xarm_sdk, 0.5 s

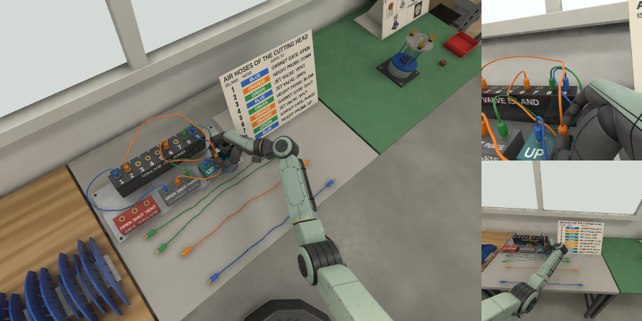R 809 -44 56, 11 68 -72, 98 2 18, 2, tips 23 40 128, 25 69 129, 8 54 76, -14 51 67. Base. Camera 384 187 948, 36 -30 -88, -52 -85 7
arm.set_servo_cartesian([808.6, -43.8, 56.0, 166.2, -42.0, 100.8])
arm.set_gripper_position(17)
arm.move_thumb(23.2, 40.4, 128.5)
arm.move_index(24.5, 69.1, 129.2)
arm.move_middle(8.0, 54.5, 75.7)
arm.move_ring(-13.6, 51.4, 67.2)
base.move(0.0, 0.0, 0.0)

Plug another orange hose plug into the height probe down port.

arm.set_servo_cartesian([810.5, -40.8, 45.2, 166.1, -42.0, 100.9])
arm.set_gripper_position(0)
arm.move_thumb(24.2, 58.4, 118.5)
arm.move_index(26.5, 58.1, 124.3)
arm.move_middle(8.0, 53.7, 76.3)
arm.move_ring(-13.6, 50.5, 67.7)
base.move(0.1, 0.0, 0.0)
